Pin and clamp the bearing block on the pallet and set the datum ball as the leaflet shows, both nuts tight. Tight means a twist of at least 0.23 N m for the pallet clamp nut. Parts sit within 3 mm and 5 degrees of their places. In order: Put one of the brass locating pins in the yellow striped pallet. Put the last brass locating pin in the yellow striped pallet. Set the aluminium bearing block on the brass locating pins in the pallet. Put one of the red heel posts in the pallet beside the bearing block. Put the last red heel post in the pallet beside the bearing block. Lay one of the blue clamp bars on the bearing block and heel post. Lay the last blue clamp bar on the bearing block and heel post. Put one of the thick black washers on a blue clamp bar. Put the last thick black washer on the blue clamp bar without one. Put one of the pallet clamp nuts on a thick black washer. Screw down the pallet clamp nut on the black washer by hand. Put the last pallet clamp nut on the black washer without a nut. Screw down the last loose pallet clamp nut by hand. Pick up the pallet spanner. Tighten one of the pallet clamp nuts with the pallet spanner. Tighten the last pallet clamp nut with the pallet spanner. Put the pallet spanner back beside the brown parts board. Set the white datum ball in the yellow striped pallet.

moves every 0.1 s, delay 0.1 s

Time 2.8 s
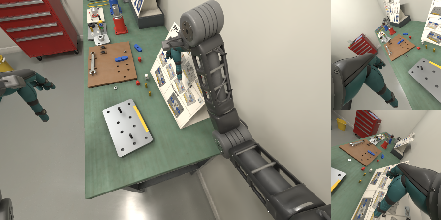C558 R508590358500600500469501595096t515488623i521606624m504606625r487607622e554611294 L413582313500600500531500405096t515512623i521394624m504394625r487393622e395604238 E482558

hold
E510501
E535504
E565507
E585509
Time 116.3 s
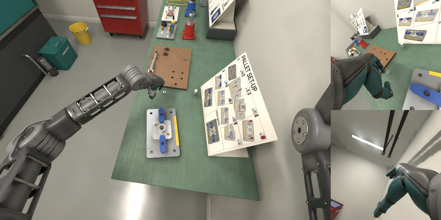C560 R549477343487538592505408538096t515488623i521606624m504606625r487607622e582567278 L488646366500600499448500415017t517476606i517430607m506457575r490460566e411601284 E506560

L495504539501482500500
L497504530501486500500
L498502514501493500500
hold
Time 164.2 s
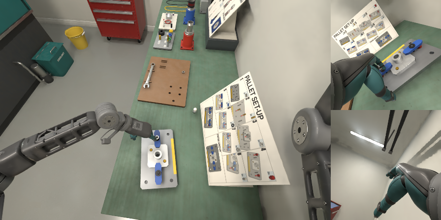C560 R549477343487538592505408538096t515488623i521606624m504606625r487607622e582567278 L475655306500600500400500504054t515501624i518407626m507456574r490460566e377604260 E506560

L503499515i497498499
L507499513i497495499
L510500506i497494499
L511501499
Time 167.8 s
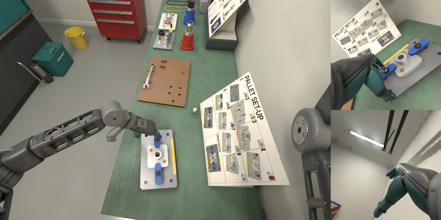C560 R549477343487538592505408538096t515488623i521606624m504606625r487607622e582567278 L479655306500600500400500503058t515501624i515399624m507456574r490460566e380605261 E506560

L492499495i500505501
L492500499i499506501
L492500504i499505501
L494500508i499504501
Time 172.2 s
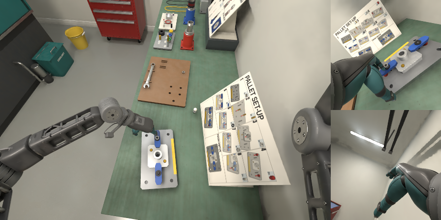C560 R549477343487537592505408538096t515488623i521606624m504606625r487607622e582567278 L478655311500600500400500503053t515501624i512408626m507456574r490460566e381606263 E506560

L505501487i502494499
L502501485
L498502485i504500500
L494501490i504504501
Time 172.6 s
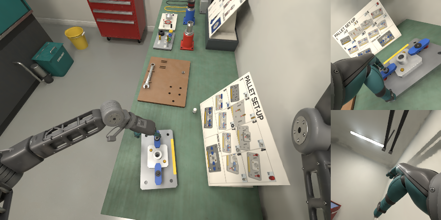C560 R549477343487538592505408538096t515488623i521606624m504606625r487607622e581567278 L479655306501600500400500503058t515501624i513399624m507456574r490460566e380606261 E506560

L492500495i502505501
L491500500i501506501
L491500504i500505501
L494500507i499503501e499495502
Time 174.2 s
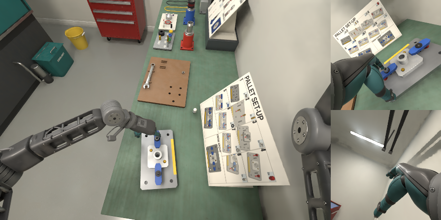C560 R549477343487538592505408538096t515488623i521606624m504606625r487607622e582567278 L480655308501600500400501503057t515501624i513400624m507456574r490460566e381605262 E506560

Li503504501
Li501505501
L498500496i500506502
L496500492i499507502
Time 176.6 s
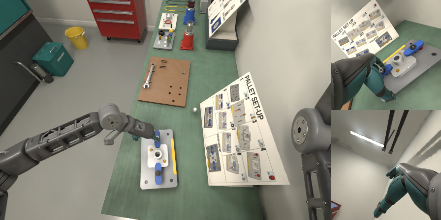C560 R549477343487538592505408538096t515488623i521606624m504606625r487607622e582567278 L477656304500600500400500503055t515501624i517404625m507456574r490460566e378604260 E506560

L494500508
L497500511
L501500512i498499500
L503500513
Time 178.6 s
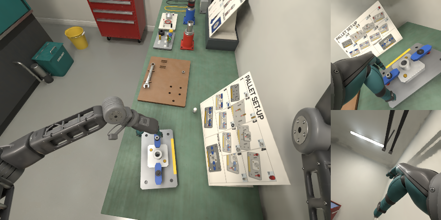C560 R549477343487538592505408538096t515488623i521606624m504606625r487607622e582567278 L482650307500600500400500503055t515501624i515406625m507456574r490460566e382604265 E506560

L500518499
L499506499
L493500496
L488499492
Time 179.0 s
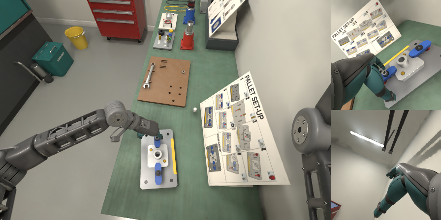C560 R549477343487538592505408538096t515488623i521606624m504606625r487607622e582567278 L482655307500600500400500503055t515501624i515406625m507456574r490460566e381606263 E506560

L486500492
L488500496
L489500501i499503500
L491500504
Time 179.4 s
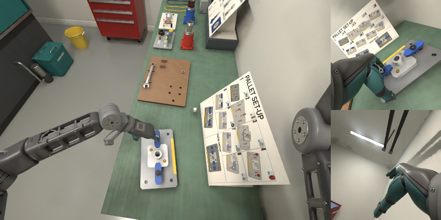C560 R549477343487538592505408538096t515488623i521606624m504606625r487607622e582567278 L477655304500600500400500503055t515501624i516405625m507456574r490460566e377604260 E506560

L494500508
L497500512
L500500515
L503499515i497499500
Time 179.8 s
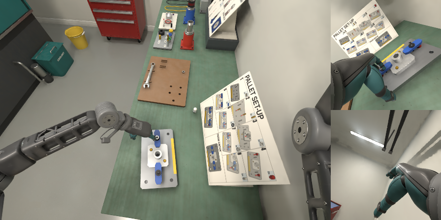C560 R549477343487538592505408538096t515488623i521606624m504606625r487607622e582567278 L474655307500600500400500504053t515501624i517409626m507456574r490460566e378604261 E506560

L507500510i497497500
L509500505i498494500
L510500499
L509500495i501496499
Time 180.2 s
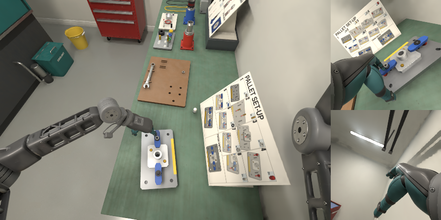C560 R549477343487538592505408538096t515488623i521606624m504606625r487607622e582567278 L477655311500600500400500503053t515501624i513408626m507456574r490460566e381605263 E506560

L507500491i502495499
L505500488i503494499
L502501485i504495499
L498502485i505499500
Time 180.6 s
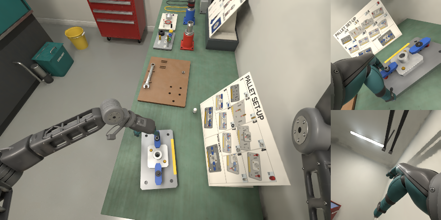C560 R549477343487537592505408538096t515488623i521606624m504606625r487607622e582567277 L479655308501600501400501503056t515501624i513402625m507456574r490460566e380605262 E506560

L493502490
L492500495i501504501
L492500500i500504501
L492500504i499504501
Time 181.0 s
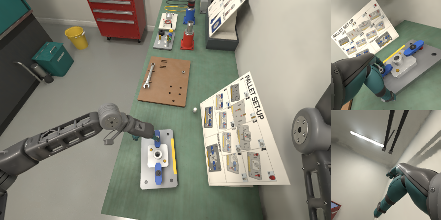C560 R549477343487538592505408538096t515488623i521606624m504606625r487607622e582567278 L477655304500600500400500503056t515501624i517403625m507456574r490460566e378604260 E506560

L491500508i499503500
L492499511
L495499517i498501500
L498499520i498499500
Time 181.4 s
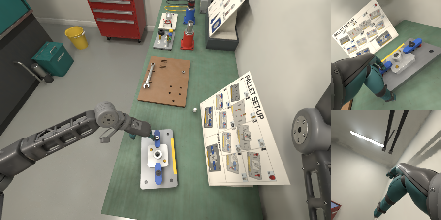C560 R549477343487538592505408538096t515488623i521606624m504606625r487607622e582567278 L473655308500600500400500503054t515501624i516407625m507456574r490460566e377603260 E506560

L499496513i499499500
L500492504
L505490497
L513490493
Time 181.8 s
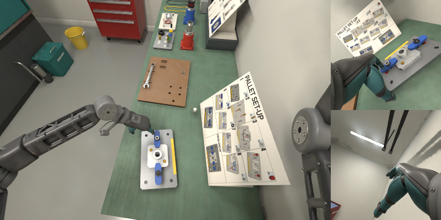C560 R549477343487538592505408538096t515488623i521606624m504606625r487607622e582567278 L473653312500600500400500503054t515501624i515406625m507456574r490460566e379603262 E506560

L522490489
L525492486e510501509
L518496490
hold
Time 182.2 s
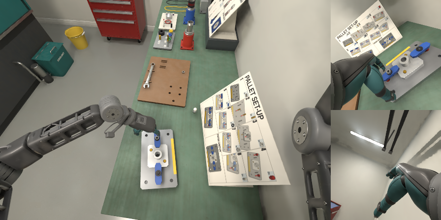C560 R549477343487538592505408538096t515488623i521606624m504606625r487607622e582567278 L482650307500600500400500503054t515501624i515406625m507456574r490460566e382604265 E506560

hold
hold
L502499504500498500500t500494498i500509494
L505497508500497500500t500489492i500512488
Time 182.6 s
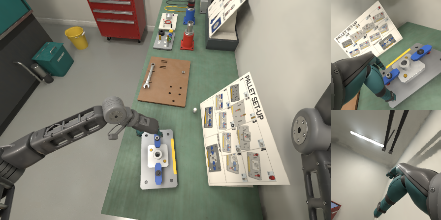C560 R549477343487538592505408538096t515488623i521606624m504606625r487607622e582567278 L483650307500600500400500503054t515500624i515406625m507456574r490460566e382604265 E506560

L508496513500495500500t500487485i501513483
L511495517500493500500t501490485i502510488
L515494524500491500500t501490490i501510495
L519493531500488500500t501489495i501510499
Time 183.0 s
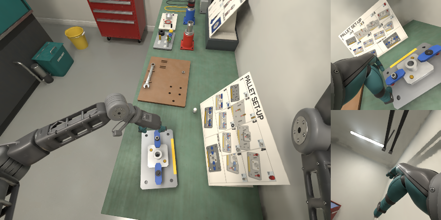C560 R549477343487538592505408538096t515488623i521606624m504606625r487607622e582567278 L486648313500600500400500495029t516485609i516424608m507456574r490460566e387605269 E506560

L524494538501485500500t501491499i501505500
L527495543501483500500t501492500i501505500
L528497545500483500500t499503500i500502499
L528499546500482500500t500501499i501505498m500500498r500500498
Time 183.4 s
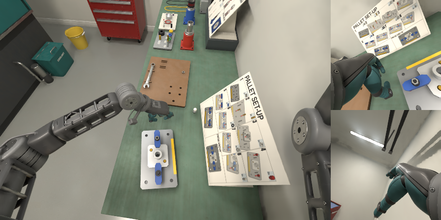C560 R549477343487538592505408538096t515488623i521606624m504606625r487607622e582567278 L496646330500600500404500473014t517474607i517433608m507456574r490460566e400606277 E506560

L528501546501482500500t500499499i500502500m500500501r500500501e538496519
L528501545501482500500t501497500r500500501e540494518
L528502546501482500500t501496500r500500501e542493516
L528504545501482500500t500497499i500503499m500500499r500500499
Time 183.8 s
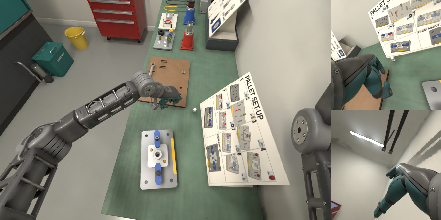C560 R549477343487538592505408538096t515488623i521606624m504606625r487607622e582567278 L508646349500600499414500450013t517474606i518435608m507456574r490460566e418604285 E506560

L526506541502484500500t500498500i500500501m499500500r500500499
L522506535502486500500i500499500r501500500
L513504521501491500500m500500501r500500501
hold
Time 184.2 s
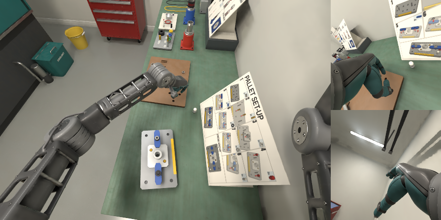C560 R549477343487538592505408538096t515488623i521606624m504606625r487607622e582567278 L518648364500600499427500432010t517471606i518435608m506456574r490460566e434601288 E506560

hold
L499501500
B501500500
B507499500
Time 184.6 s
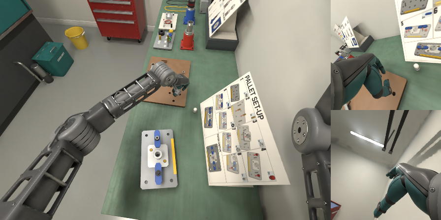C560 R549477343487538592505408538096t515488623i521606624m504606625r487607622e582567278 L518648365501600500428500431010t517471606i518435607m506456575r490460566e434601288 E506560

B519499500
B533500500
B546500500
B555499499
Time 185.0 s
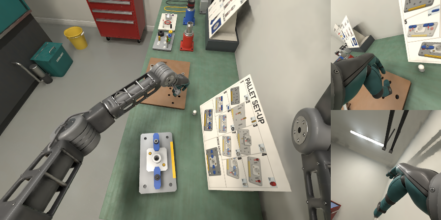C560 R549477343487538592505408538096t515488623i521606624m504606625r487607622e582567281 L518648365501600500427500431010t517471606i518435607m506456575r490460566e434601291 E506560

B561498499
L501499501 B564499499
B564499500
B560499500
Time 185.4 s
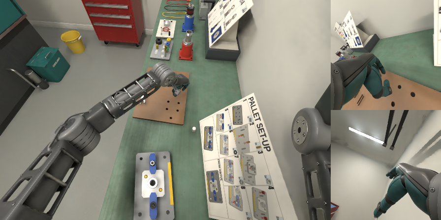C560 R549477343487537592505408538096t515488623i521606624m504606625r487607622e582567281 L518648365501600500427500431010t517471606i518435607m506456575r490460566e434601292 E506560

B553499500
B542499499
B530500499
B516500500
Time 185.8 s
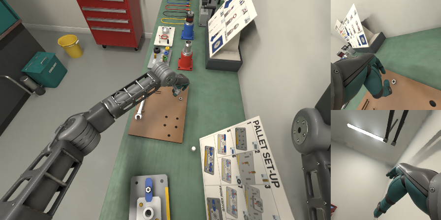C560 R549477343487537592505408538096t515488623i521606624m504606625r487607622e582567279 L518648366501600500427500431010t517471606i518435607m506456575r490460566e434601289 E506560

hold
hold
hold
hold
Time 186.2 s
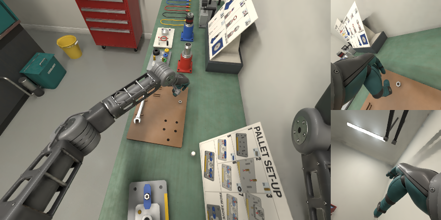C560 R549477343487538592505408538096t515488623i521606624m504606625r487607622e582567278 L518648365501600500427500431010t517471606i518435607m506456575r490460566e434601288 E506560

hold
hold
hold
hold
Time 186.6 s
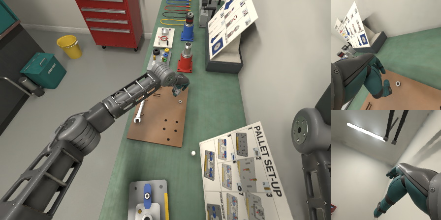C560 R549477343487538592505408538096t515488623i521606624m504606625r487607622e582567278 L518648365501600500427500431010t517471606i518435607m506456575r490460566e434601288 E506560

L501512500t500502500i500498500
L503525499
L504536498
L503537499
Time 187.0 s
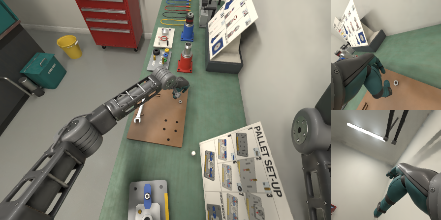C560 R549477343487538592505408538096t515488623i521606624m504606625r487607622e582567278 L519657365501600500427500431013t517473606i518433608m506456575r490460566e436604287 E506560

L501533500
L500527500
L500520500
L500515500500501500500
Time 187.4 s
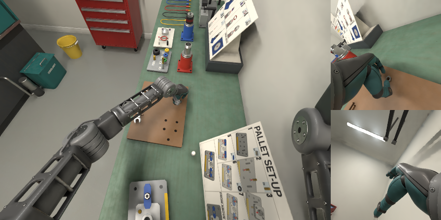C560 R549477343487538592505408538096t515488623i521606624m504606625r487607622e582567278 L519669365501600500427500431013t517473606i518433608m506456575r490460566e440608285 E506560

L500507500
hold
hold
hold
hold
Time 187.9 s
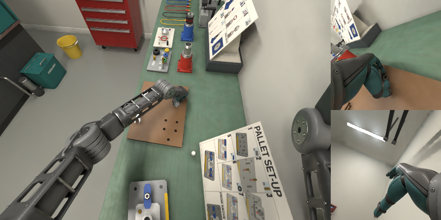C560 R549477343487538592505408538096t515488623i521606624m504606625r487607622e582567278 L519670365500600500427500432013t517473606i518433608m506456575r490460566e441608284 E506560

L500501500
Lt500495500i500505500
hold
Li500505500
Li500505500
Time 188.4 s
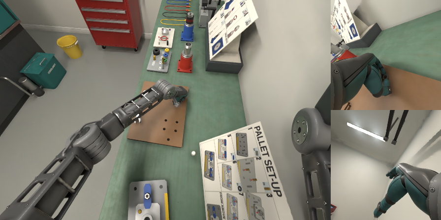C560 R549477343487538592505408538096t515488623i521606624m504606625r487607622e582567278 L519671365500600500427500432006t517468606i518437608m506456575r490460566e441608284 E506560

Lt500499500i500505500
L500501500t500501500i500501500
Lt500500499i500501499m500500499r500500499
L500502500t501498498i501503498m500500497r500500497
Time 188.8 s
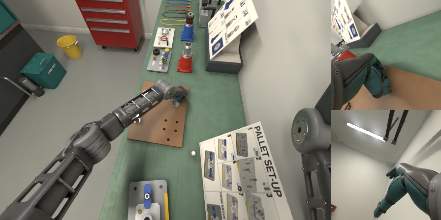C560 R549477343487538592505408538096t515488623i521606624m504606625r487607622e582567278 L520671365501600500427500432006t517469606i518439608m506456574r490460566e441608284 E506560

L500502500
Lt501497499i501504499m500500497r500500497
L500502499m500500497r500500497
Lt500498499m500500497
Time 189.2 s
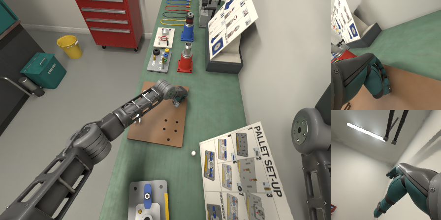C560 R549477343487538592505408538096t515488623i521606624m504606625r487607622e582567278 L519671365501600500427500432005t518468606i519440608m506456570r490460562e441608284 E506560

Lm500500497r500500497
hold
Lm500500497r500499497
hold
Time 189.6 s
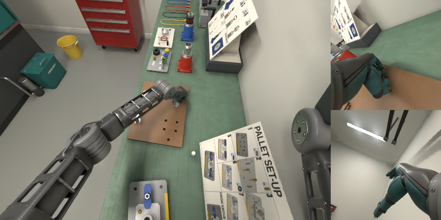C560 R549477343487538592505408538096t515488623i521606624m504606625r487607622e582567278 L519671365501600500427500432004t518468606i519440608m506456567r490459559e441609284 E506560

hold
L500500499m500499498r500499499
L500499499
L500496499
L500493500
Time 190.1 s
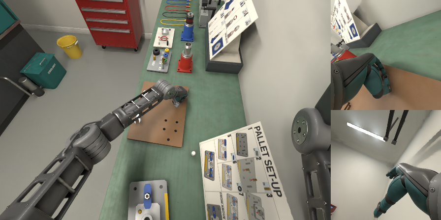C560 R549477343487538592505408538096t515488623i521606624m504606625r487607622e582567278 L519671365500600500427500432005t518467606i519440608m506455564r490458557e440608284 E506560

L500490501
L500488500
L499484497
L497479492500502500500
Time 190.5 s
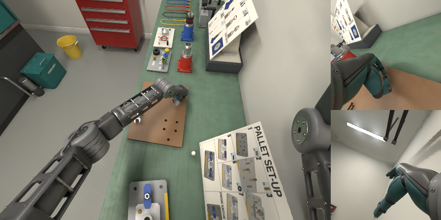C560 R549477343487538592505408538096t515488623i521606624m504606625r487607622e582567278 L519666365500600500427500432005t518468606i519440608m506455564r490458557e438607285 E506560

L492475483500504499500
L488474473499506499500
L483477463498508499500
L482482457498509499500
